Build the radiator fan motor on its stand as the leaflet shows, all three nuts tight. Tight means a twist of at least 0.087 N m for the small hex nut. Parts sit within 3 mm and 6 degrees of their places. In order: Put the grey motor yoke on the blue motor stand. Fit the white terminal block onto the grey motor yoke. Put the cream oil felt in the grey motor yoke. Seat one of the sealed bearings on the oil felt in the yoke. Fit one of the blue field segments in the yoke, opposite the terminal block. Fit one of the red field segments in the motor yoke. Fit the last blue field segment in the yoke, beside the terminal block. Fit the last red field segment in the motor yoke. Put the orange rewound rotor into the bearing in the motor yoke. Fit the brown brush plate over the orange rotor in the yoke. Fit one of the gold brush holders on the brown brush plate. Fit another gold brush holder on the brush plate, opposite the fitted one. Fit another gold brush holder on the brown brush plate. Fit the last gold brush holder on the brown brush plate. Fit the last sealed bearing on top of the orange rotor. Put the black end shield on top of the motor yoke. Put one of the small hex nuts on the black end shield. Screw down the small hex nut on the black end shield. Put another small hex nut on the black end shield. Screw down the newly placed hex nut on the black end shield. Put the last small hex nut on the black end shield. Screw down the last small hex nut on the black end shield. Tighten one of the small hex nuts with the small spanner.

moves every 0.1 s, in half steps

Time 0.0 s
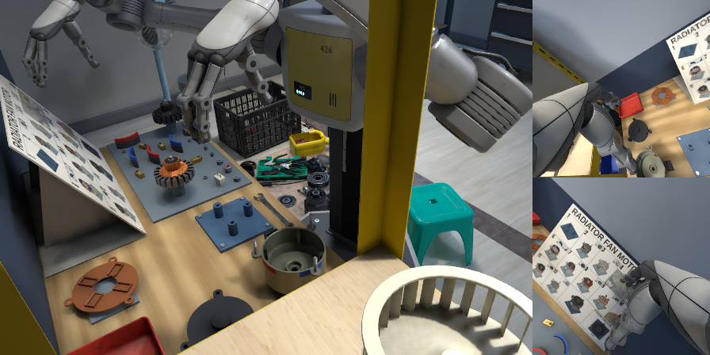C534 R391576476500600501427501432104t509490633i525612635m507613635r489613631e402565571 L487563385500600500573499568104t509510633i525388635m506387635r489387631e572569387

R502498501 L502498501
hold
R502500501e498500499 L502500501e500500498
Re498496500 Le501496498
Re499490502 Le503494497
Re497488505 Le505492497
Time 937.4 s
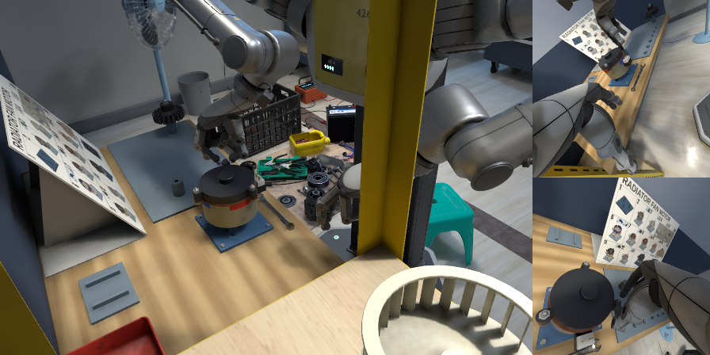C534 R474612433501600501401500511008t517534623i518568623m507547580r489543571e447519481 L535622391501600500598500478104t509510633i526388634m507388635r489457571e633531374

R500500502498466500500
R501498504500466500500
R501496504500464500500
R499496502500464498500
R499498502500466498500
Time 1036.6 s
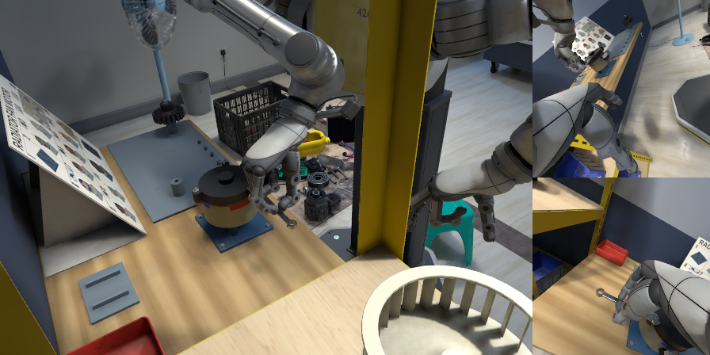C534 R499613392503598483412494452000t518542623i519560623m507547572r489545564e462525464 L571626389500600500595500468104t509510633i526388634m507388635r489457571e666537400

hold
Rt501506497i501494497
Rt501507497m500501499r500501499
hold
Rt500505498i500496498
hold
Ri501496498m500499502r500499501
hold
R499500502500504500500
R499500502500506500500
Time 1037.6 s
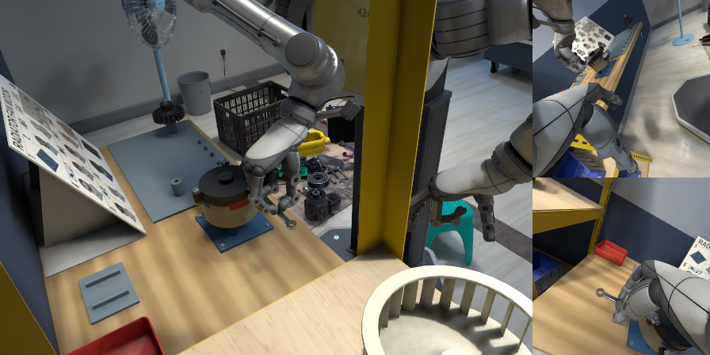C534 R499613391503598483412494454000t518542623i519560623m507547573r489544565e463526464 L571626389500600500595500468104t509510633i526388634m507388635r489457571e666537400

R499500502
R499498502498502500500
hold
hold
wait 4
R499498502500502498500
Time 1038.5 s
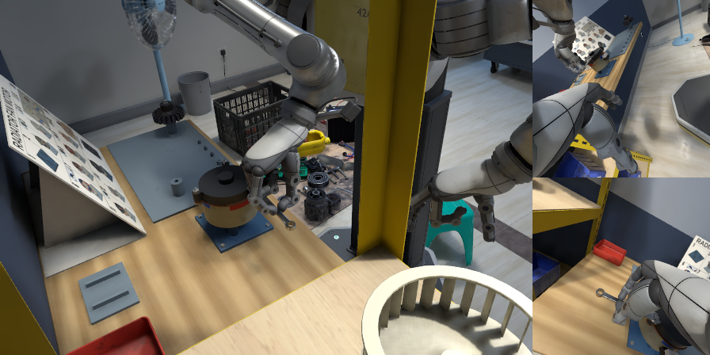C534 R499613391502598482411494455000t518542623i519560623m507547573r489544565e463526464 L571626389500600500595500468104t509510633i526388634m507388635r489457571e666537400

hold
R496498501500504500500
R496498501500506500500
hold
R499498502498504500500
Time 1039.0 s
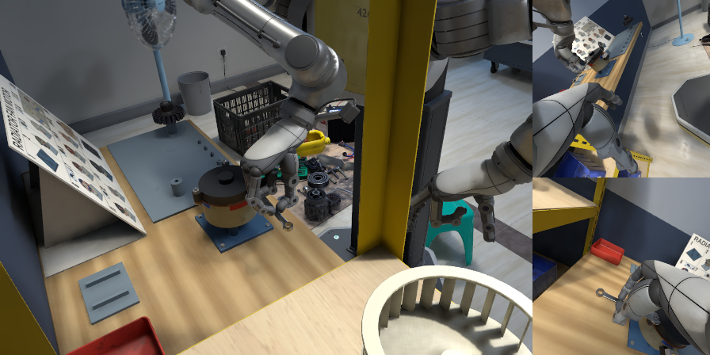C534 R498613391502598482409494458000t518542623i519560623m507547573r489544565e463526464 L571626389500600500595500468104t509510633i526388634m507388635r489457571e666537400

R498498500498504500500
R498498500500504500500
R499498502500504500500
hold
hold
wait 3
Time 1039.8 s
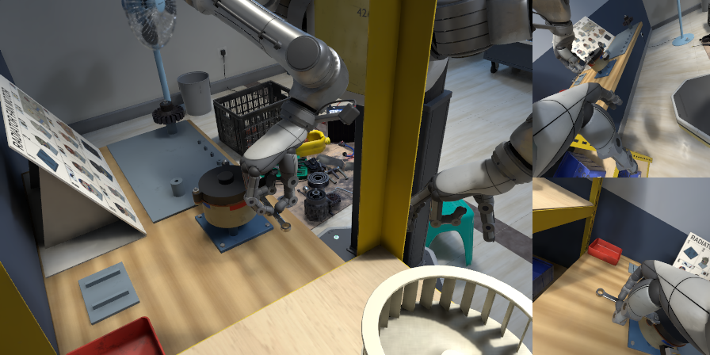C534 R498613391501598482408494461000t518542623i519560623m507547573r489544565e464526463 L571626389500600500595500468104t509510633i526388634m507388635r489457571e666537400

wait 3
R499498502500502500500
R496498501500504500500
R496500501500506500500
hold
R496498501498504499500
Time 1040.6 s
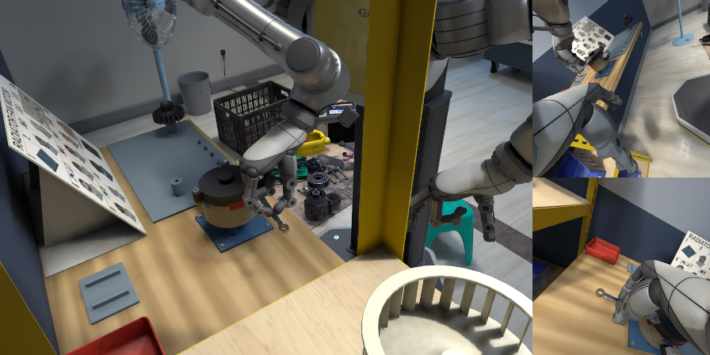C534 R497613390500598482407494464000t518542623i519560623m507547573r489544565e465527462 L571626389500600500595500468104t509510633i526388634m507388635r489457571e666537400

R496496501498506499500
R496498501500506500500t501506498i501495498m500501499
hold
Rr500501499
hold
hold
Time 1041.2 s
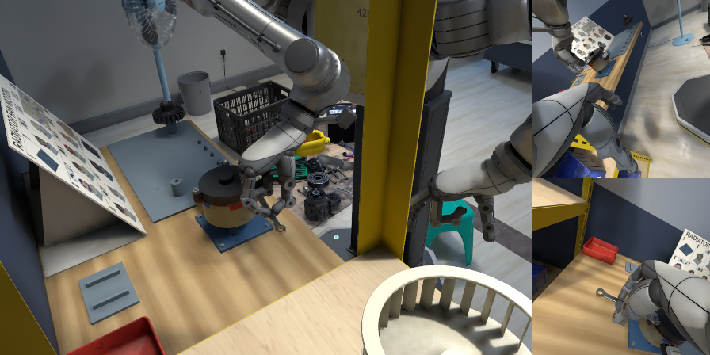C534 R496613390500598482406494468000t518542623i519561624m507548572r489545564e465527462 L571626389500600500595500468104t509510633i526388634m507388635r489457571e666537400

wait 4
R499498502
R499498502500504500500
R496498501
R496498501498504500500
R496498501498504500500
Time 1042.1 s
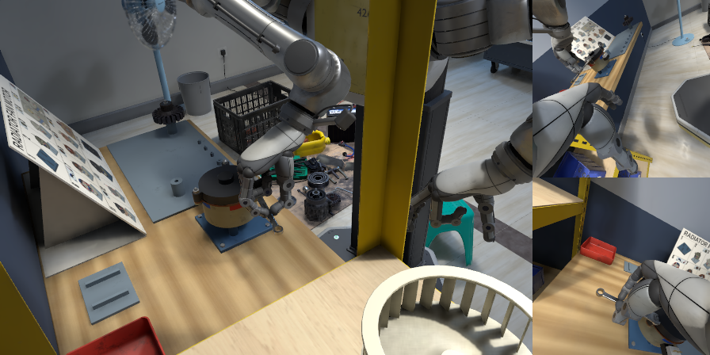C534 R495613390499598482405494471000t518542623i520561624m507548572r489545564e465527462 L571626389500600500595500468104t509510633i526388634m507388635r489457571e666537400

R498498500500504500500
R498498500500506500500
R498498500
R498498500500502500500
hold
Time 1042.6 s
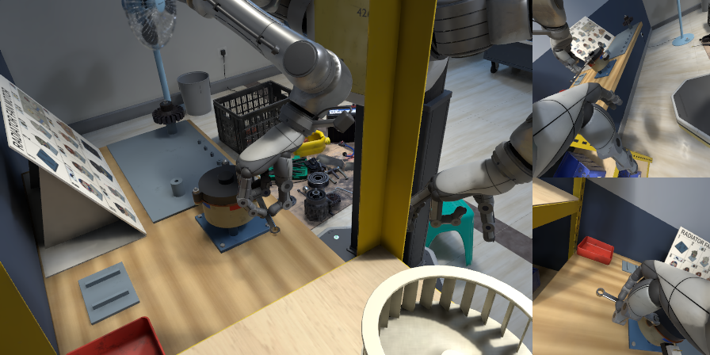C534 R495613389499598482404494474000t518542623i520561624m507548572r489545564e466528461 L571626389500600500595500468104t509510633i526388634m507388635r489457571e666537400

hold
hold
hold
hold
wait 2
R499500502498502500500
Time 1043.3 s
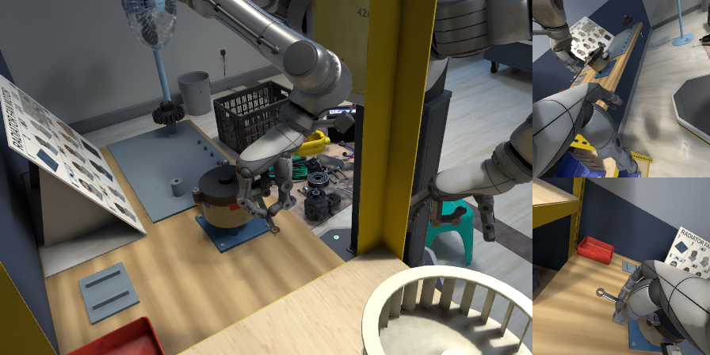C534 R495613389499598482404494474000t518542623i520561624m507548572r489545564e466528461 L571626389500600500595500468104t509510633i526388634m507388635r489457571e666537400

R499500502498504500500
R499498502500504500500
R497498503500504498500
R497498503500504498500
R497498503500504500500
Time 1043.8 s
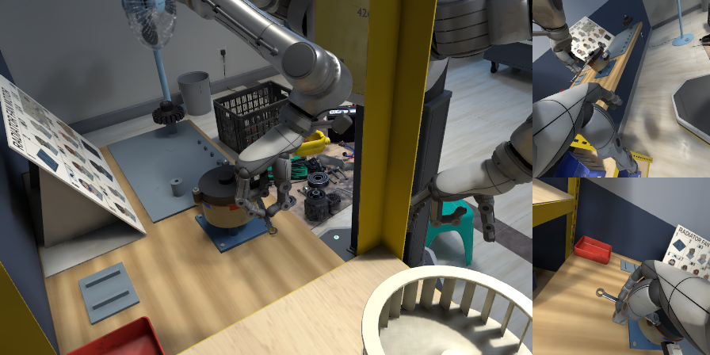C534 R494613389498598482403494478000t518542623i520561624m507548572r489545564e466528461 L571626389500600500595500468104t509510633i526388634m507388635r489457571e666537400

R499498504500504500500
R497498503500506500500
hold
Rt501507497i501494497m500500499r500500499
hold
hold
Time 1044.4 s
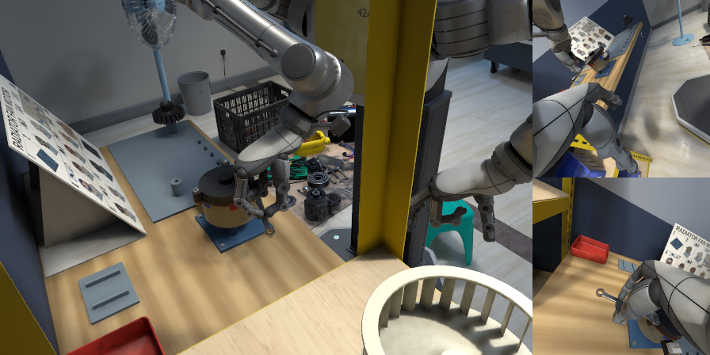C534 R493613389498598482402494481000t518542623i520561624m507548571r489545563e467528461 L571626389500600500595500468104t509510633i526388634m507388635r489457571e666537400

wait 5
R499498502498502500500
R497498503498504500500
R497498503500506500500
R497498503500506500500
R497498503500504500500
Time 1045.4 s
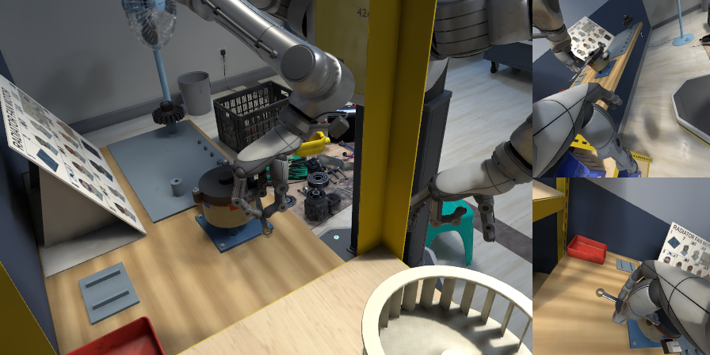C534 R493613389497598482401494485000t518542623i520561624m507548571r489545563e467529460 L571626389500600500595500468104t509510633i526388634m507388635r489457571e666537400

R497498503500504500500
R497500503500504500500
hold
R499498504498502500500
hold
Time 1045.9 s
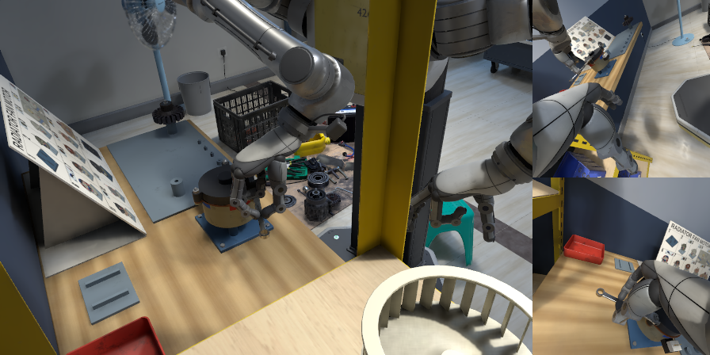C534 R492613389496598482401494488000t518542623i520561624m507548571r489545563e468529460 L571626389500600500595500468104t509510633i526388634m507388635r489457571e666537400

hold
hold
hold
hold
hold
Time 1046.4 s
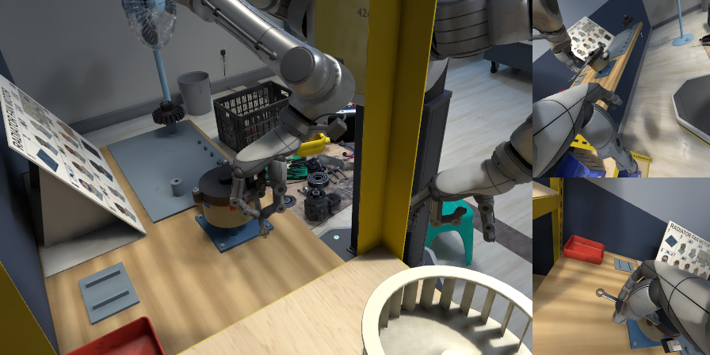C534 R492613389496598482401494488000t518542623i520561624m507548571r489545563e468529460 L571626389500600500595500468104t509510633i526388634m507388635r489457571e666537400

hold
R499498502500502500500
R497498503500504498500
R497498503500504498500
R499498502500504500500
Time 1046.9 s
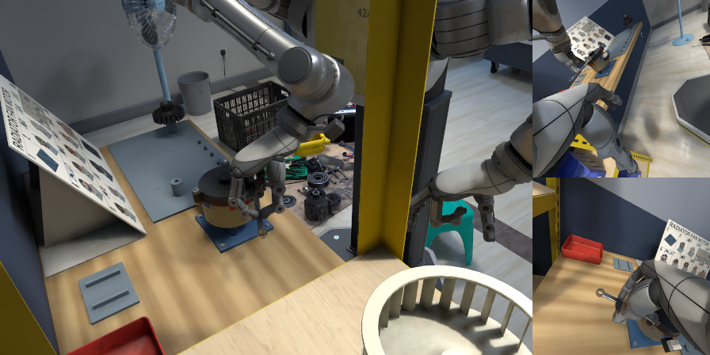C534 R491613389496598482401494491000t518542623i520561624m507548571r489545563e468529460 L571626389500600500595500468104t509510633i526388634m507388635r489457571e666537400

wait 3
Rt502508496i501492496m500500499r500500499
hold
Rt502510496i501491496m500500498r500501498
hold
hold
Rt501508496i501493496m500501499
